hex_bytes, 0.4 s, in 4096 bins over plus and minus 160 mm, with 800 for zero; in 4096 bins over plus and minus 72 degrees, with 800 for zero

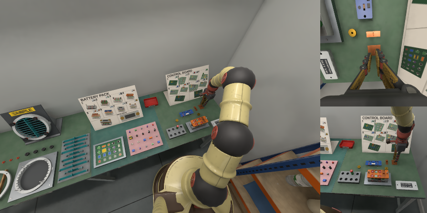R 401 891 621, 0 100 0, -32 0 95, 13. Base. Camera 941, 0 83 55, 100 0 0

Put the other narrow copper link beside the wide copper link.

87D6B0611800800800E6C800800800
